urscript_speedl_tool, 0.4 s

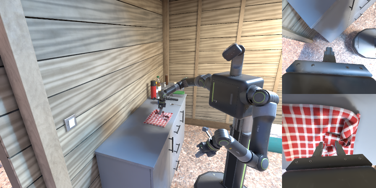R 165 770 1538, -10 99 9, 33 -5 94, 40. L 293 670 755, -41 83 37, 89 29 34, 0. Camera 830, -2 34 94, 100 6 0

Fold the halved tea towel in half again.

speedl(in_tool([-0.013, -0.007, 0.018, 0.06, 0.32, 0.25]), a=5) # right
rq_move(162) # right
speedl(in_tool([-0.001, -0.001, 0.001, 0.00, 0.00, 0.00]), a=5) # left
rq_move(255) # left
